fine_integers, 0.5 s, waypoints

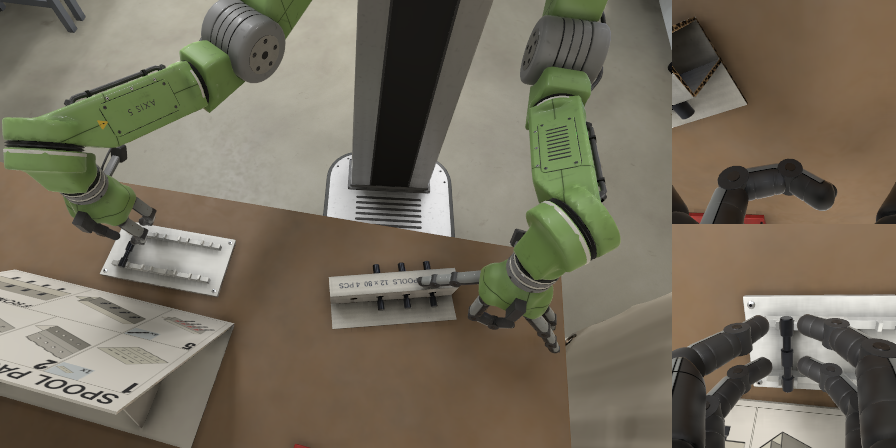R 437 -514 56, -6 -10 -99, 12 99 -10, 20, tips 19 -18 146, 18 18 146, -18 18 147, -18 -18 146. L 553 98 36, 16 -9 -98, 25 97 -4, 126, tips 18 99 131, 18 -111 121, -18 22 97, -18 103 128. Base. Camera 730 -121 692, -45 -4 -89, -7 100 -1
43749,-51445,5612,-1899,-30762,1529,1995,1854,-1808,14647,1842,1787,14649,-1842,1814,14653,-1842,-1783,14611,55273,9779,3618,3649,29469,-989,12610,1843,9863,13081,1842,-11068,12074,-1842,2170,9744,-1842,10348,12792,0,0,0

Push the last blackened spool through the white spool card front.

43774,-51431,3240,-1901,-30766,1543,2048,1853,-1846,14651,1842,1787,14645,-1842,1776,14638,-1842,-1813,14620,55137,9894,2855,3762,29416,-330,12610,1842,9861,13083,1842,-9421,13623,-1842,2149,9701,-1842,10351,12787,5,-9,-4
